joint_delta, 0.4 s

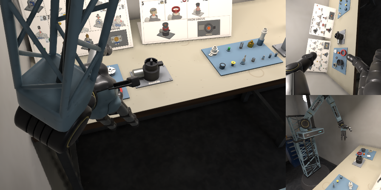R joints -65 39 -9 122 -78 57 -43, 562 333 257, 75 -45 -49, -57 -5 -82, 94, tips 0 -65 176, 30 124 157, 0 52 178, -30 124 157. Torso joints 655. Base. Camera 87 403 693, 66 -21 -73, -30 -95 0

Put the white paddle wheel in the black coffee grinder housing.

R635536504362665417561483t500514500i500500500m500496500r500500500 B500500500
